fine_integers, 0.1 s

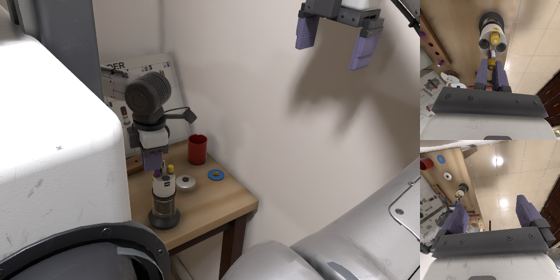R 527 39 508, 0 0 -100, 0 -100 0, 94. L 343 311 191, 0 0 -100, -24 -97 0, 13. Base. Camera 29 -279 692, 53 65 -55, 79 -61 5
52656,3923,50780,-31415,-1,-1,9400,34327,31131,19122,-31138,3850,60,1284,0,0,0

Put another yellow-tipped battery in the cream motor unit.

52649,3892,50763,-31416,-1,-1,9400,34327,31132,18322,-31146,3850,53,0,-10,4,-1
